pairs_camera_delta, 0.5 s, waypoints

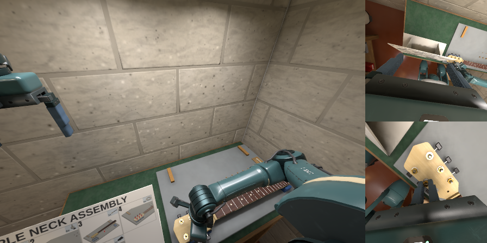R 51 397 448, -1 85 52, 15 -51 84, 12. L -315 32 254, 0 85 53, 93 -20 32, 110. Base. Head -22 32. Camera 650, 0 -85 -53

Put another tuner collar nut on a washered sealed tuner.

R: position x=-1 y=+6 z=+4 grip=-4 | base forward=+0 left=+0 turn_left=+0.0
